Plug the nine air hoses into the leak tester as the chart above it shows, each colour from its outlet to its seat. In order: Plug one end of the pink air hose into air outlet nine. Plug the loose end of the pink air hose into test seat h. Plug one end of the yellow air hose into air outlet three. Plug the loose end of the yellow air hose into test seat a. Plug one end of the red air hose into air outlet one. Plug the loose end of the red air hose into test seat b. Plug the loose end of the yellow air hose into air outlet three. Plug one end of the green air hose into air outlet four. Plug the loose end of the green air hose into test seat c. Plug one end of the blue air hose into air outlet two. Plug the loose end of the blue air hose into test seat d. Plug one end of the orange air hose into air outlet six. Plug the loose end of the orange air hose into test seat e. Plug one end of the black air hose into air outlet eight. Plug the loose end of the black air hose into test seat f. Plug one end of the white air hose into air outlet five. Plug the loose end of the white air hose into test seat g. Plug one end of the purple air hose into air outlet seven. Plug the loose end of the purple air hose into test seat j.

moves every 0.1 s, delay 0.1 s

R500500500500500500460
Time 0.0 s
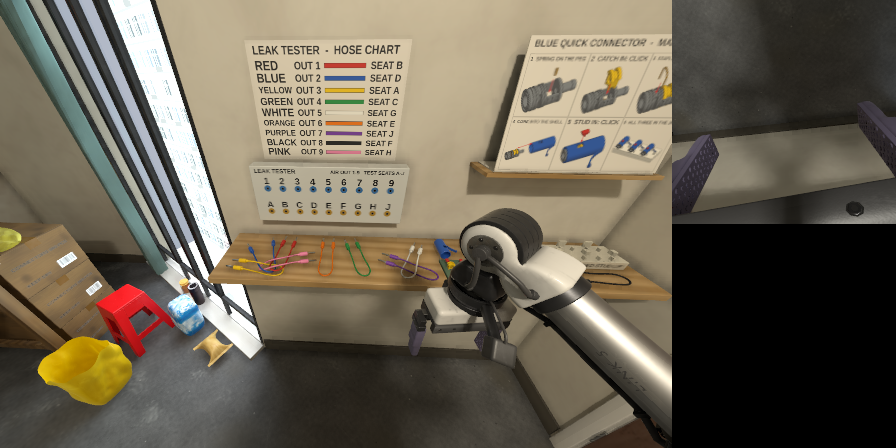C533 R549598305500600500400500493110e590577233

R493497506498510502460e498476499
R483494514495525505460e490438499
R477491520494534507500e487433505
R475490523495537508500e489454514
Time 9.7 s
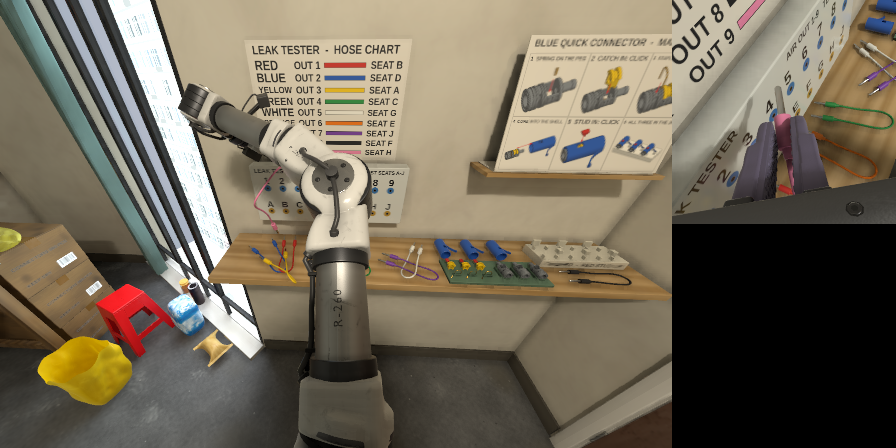C533 R469547404563561547560500420012e501533321

hold
hold
hold
hold
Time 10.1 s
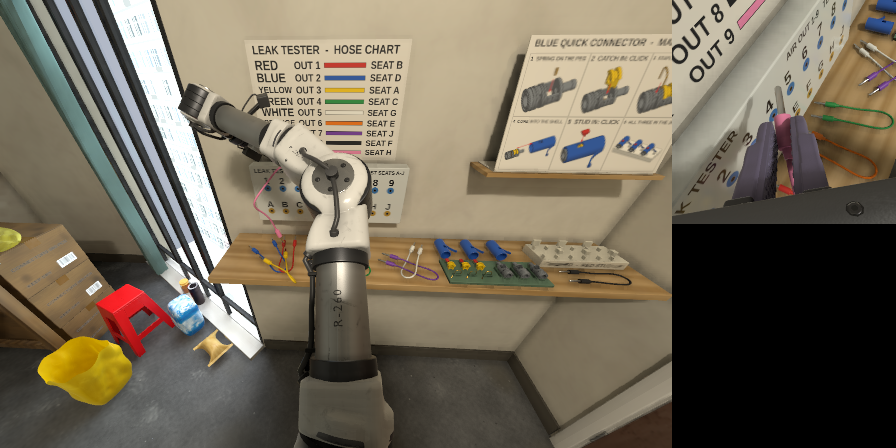C533 R469547404563561547560500420012e501533321

hold
hold
hold
hold
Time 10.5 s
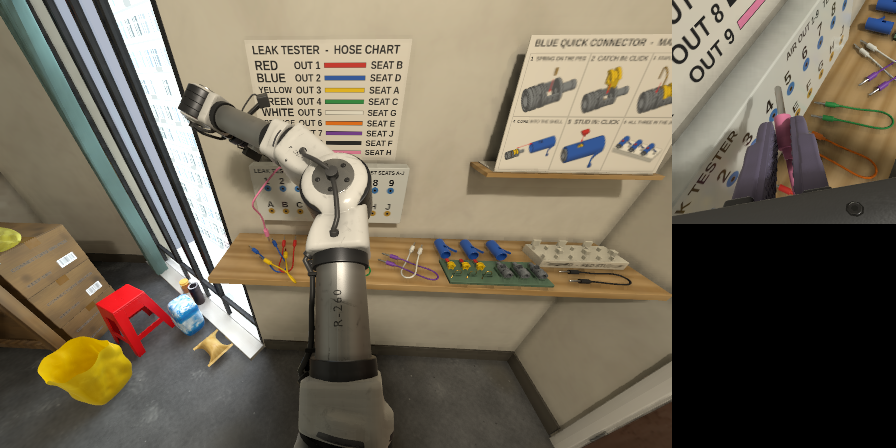C533 R469547404563561547560500420012e501533321

hold
hold
hold
hold
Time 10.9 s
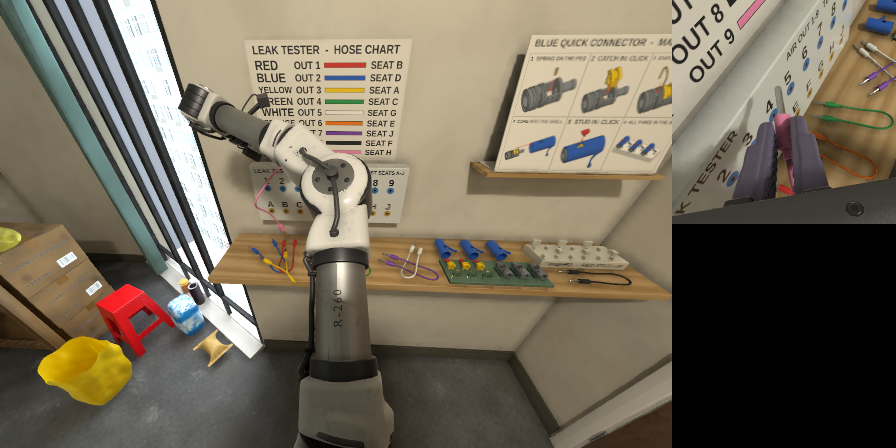C533 R469547404563561547560500420012e501533321

hold
hold
hold
hold
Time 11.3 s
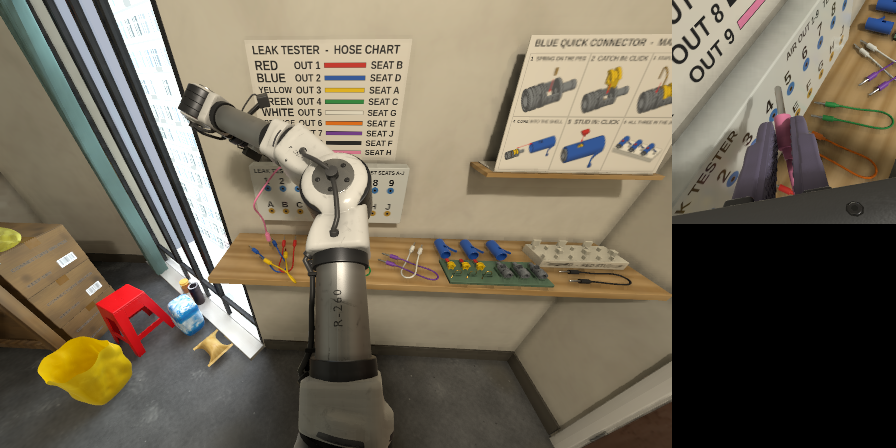C533 R469547404563561547560500420012e501533321

hold
hold
hold
hold
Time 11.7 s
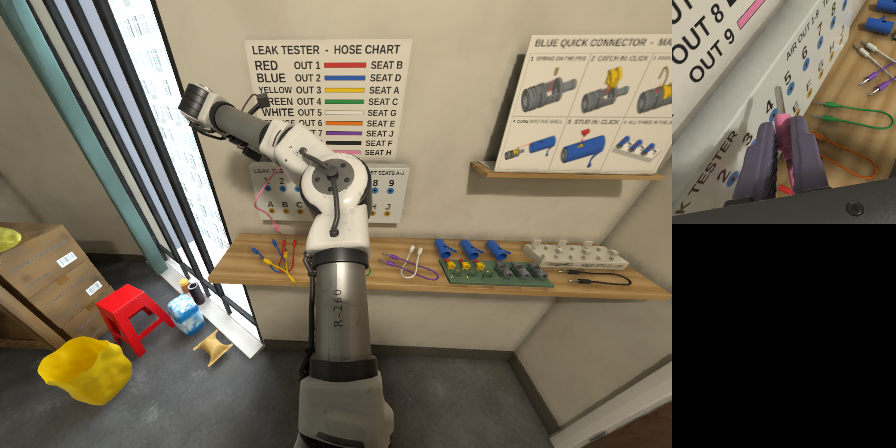C533 R469547404563561547560500420012e501533321

hold
hold
hold
hold
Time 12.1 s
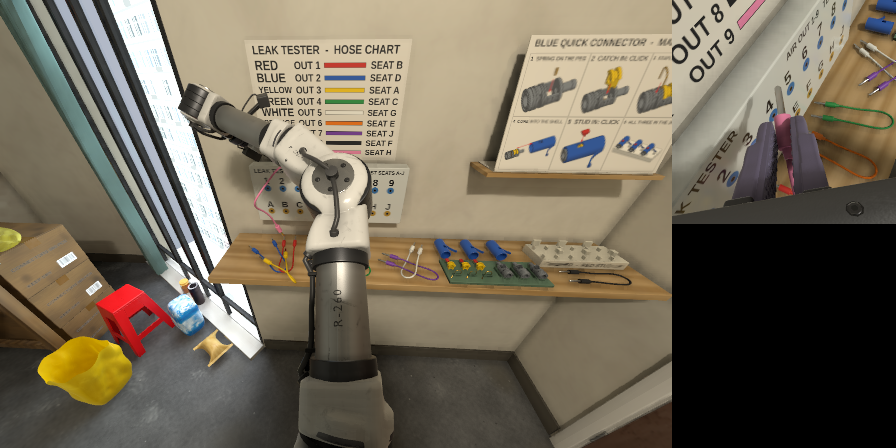C533 R469547404563561547560500420012e501533321

hold
hold
hold
hold
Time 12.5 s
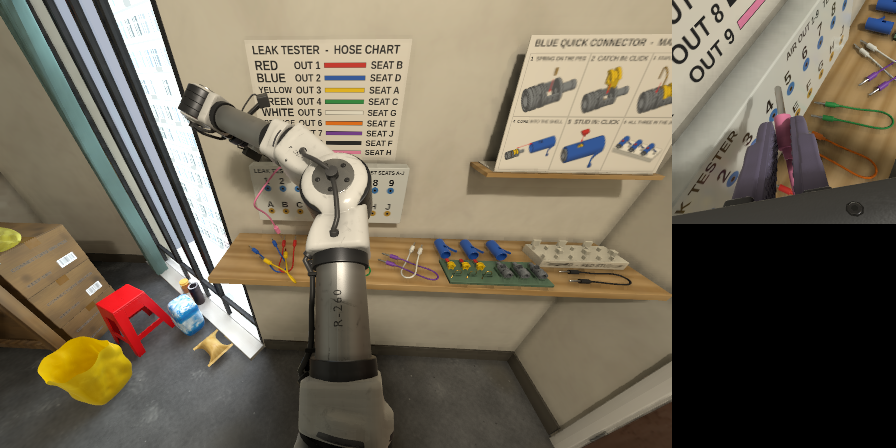C533 R469547404563561547560500420012e501533321

hold
hold
hold
hold
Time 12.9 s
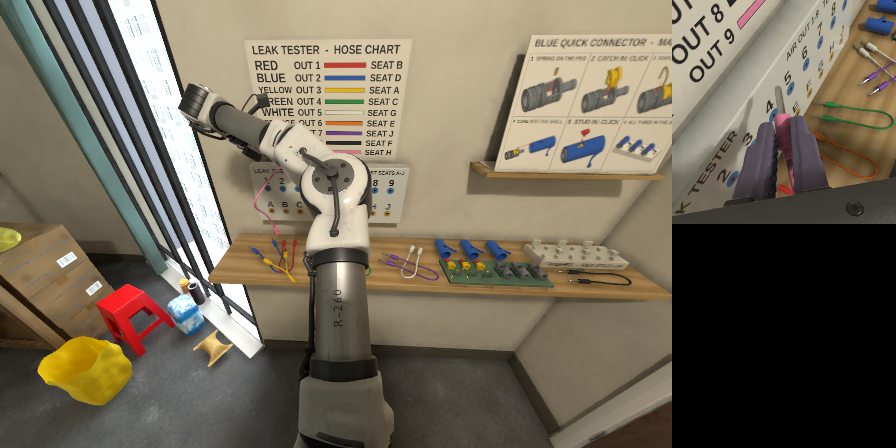C533 R469547404563561547560500420012e501533321

hold
hold
hold
hold
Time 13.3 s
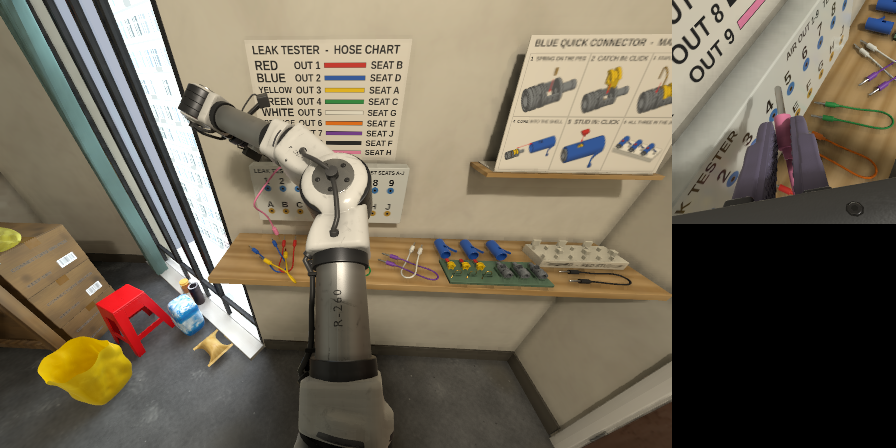C533 R469547404563561547560500420012e501533321

hold
hold
hold
hold
